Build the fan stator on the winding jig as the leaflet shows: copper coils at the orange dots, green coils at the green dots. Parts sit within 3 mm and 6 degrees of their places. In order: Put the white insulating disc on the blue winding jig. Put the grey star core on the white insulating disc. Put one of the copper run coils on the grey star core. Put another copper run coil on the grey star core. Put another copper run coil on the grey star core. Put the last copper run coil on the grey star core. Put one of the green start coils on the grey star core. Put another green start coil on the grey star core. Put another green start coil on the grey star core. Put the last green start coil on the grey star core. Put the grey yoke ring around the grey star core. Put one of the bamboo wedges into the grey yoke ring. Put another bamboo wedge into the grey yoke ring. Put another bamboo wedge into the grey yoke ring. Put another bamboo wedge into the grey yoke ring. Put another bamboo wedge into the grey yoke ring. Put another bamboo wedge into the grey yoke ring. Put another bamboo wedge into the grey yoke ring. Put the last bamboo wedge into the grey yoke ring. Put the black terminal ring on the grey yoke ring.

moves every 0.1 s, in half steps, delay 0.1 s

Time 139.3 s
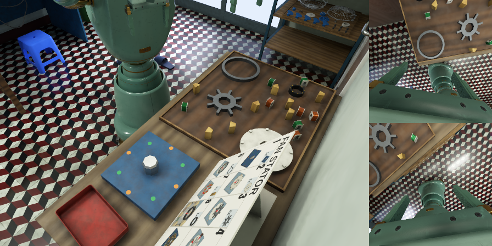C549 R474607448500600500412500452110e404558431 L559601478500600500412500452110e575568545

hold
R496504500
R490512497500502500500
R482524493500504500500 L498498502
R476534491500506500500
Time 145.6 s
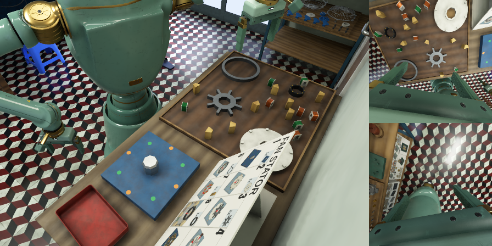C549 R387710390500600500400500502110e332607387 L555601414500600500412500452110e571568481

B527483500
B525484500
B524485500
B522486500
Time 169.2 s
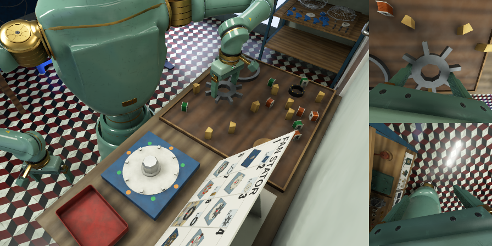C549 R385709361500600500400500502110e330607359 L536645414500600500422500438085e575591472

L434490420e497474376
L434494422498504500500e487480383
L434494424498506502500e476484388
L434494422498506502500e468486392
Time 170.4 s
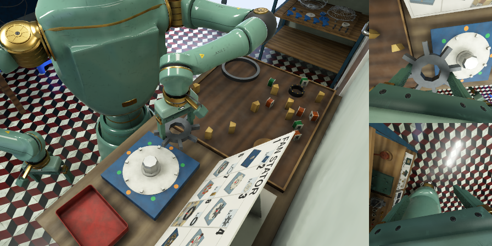C549 R385709361500600500400500502110e330607359 L494643365500600500416500446085e549584408

L449496437498504502500
L453496443498504502500
L461496452498504500500e452514465
L466496462e460514472
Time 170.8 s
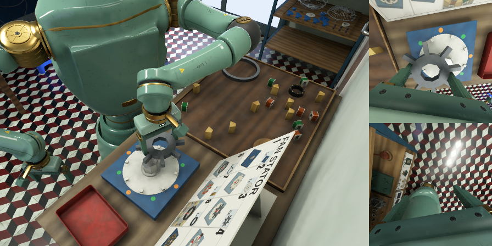C549 R385709361500600500400500502110e330607359 L484643352499600500414499449085e538586398

L473502472e469512480
L483508481e479510489
L492510492e490508495
L498508500e498506498
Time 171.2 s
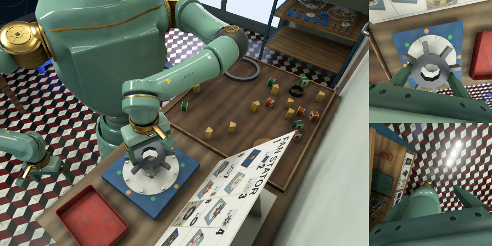C549 R385709361500600500400500502110e330607359 L479645346500600500414500449085e533588395

L502504502e502504500
Le502500500
hold
hold
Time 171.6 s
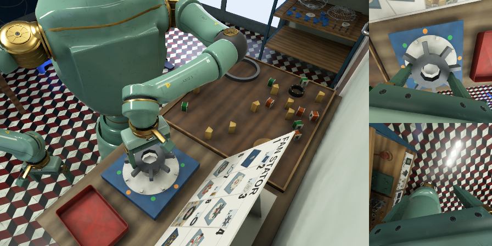C549 R385709361500600500400500502110e330607359 L479647346500600499414499449085e533589395

hold
L500494502500502500500
L500498502
L500502500
L498504500
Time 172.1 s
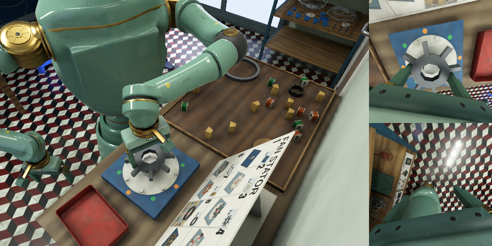C549 R385709361500600500400500502110e330607359 L479648346500600500413499450085e533590395

L498504502
L498502502
L498500502
L498500502
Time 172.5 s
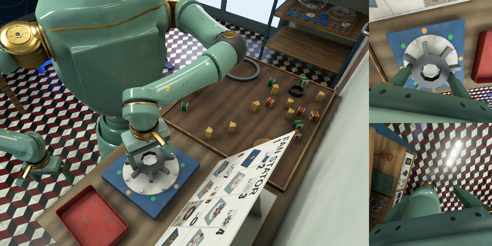C549 R385709361500600500400500502110e330607359 L479650346500600500413499450085e532591395

L498500502
L498500502
L498502502
L498504500
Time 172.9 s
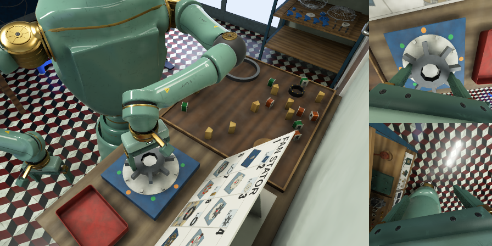C549 R385709361500600500400500502110e330607359 L479651346500600500413500450085e532592395

L498506500
L498504500
L498504500
L498504500
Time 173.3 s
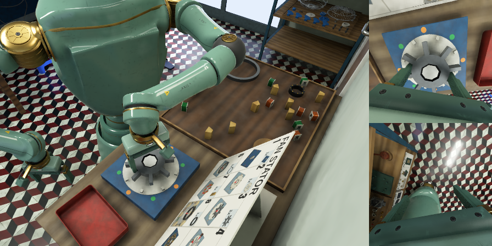C549 R385709361500600500400500502110e330607359 L479653346500600500413500450085e532593395

L498506500
L498506500
L498504500
L498502500
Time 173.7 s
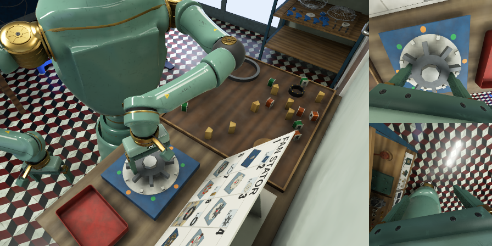C549 R385709361500600500400500502110e330607359 L479655346500600500413500450085e532595395

L498502500
L498500500
L498500500
L498500500
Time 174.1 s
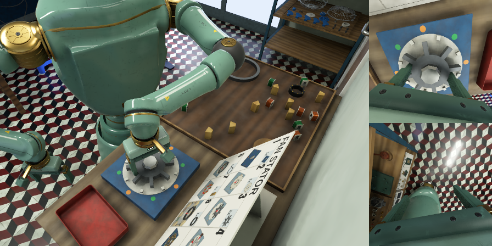C549 R385709361500600500400500502110e330607359 L479657346500600500413500450085e532596395

L498500500
L500500500
hold
L500502502
hold
L500494500
hold
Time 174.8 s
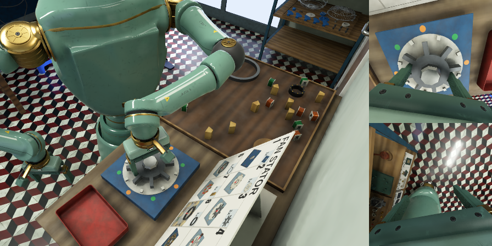C549 R385710361500600500400500502110e330607359 L479657346500600500413500450085e532596395

hold
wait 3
L500500500500502500514
L498500500500502500505
hold
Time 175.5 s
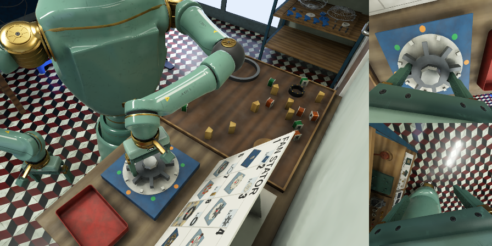C549 R385709361500600500400500502110e330607359 L478657346500600500413500451090e532596395

hold
L502500502500500500508
hold
hold
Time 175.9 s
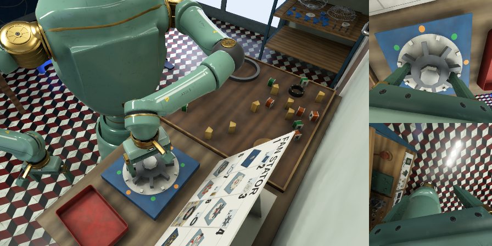C549 R385709361500600500400500502110e330607359 L479657346500600500413500451098e532596395

hold
L500494502
L500486502
L500478500
L500470500
